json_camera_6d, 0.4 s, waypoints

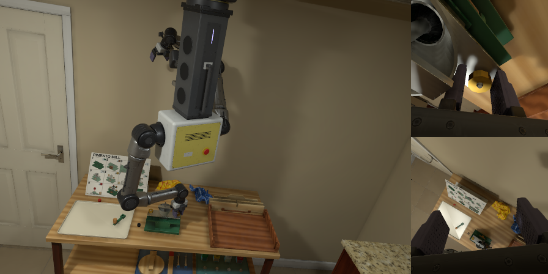R -280 -482 1693, -48 49 73, 75 -21 63, 94. L -175 484 1762, -15 90 41, 77 -16 62, 36. Base. Camera 1315, 16 -90 -42
{"right": {"position": [-0.280, -0.482, 1.693], "rotation": [-0.459, -0.849, 0.262, 0.748, -0.210, 0.630], "gripper": 0.094}, "left": {"position": [-0.175, 0.484, 1.762], "rotation": [-0.626, -0.411, 0.663, 0.765, -0.159, 0.624], "gripper": 0.036}, "base": [0.000, 0.000, 0.000]}

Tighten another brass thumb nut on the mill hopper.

{"right": {"position": [-0.280, -0.482, 1.693], "rotation": [-0.459, -0.849, 0.262, 0.748, -0.211, 0.629], "gripper": 0.094}, "left": {"position": [-0.176, 0.484, 1.762], "rotation": [-0.779, -0.369, 0.507, 0.608, -0.248, 0.754], "gripper": 0.000}, "base": [0.000, 0.000, 0.000]}
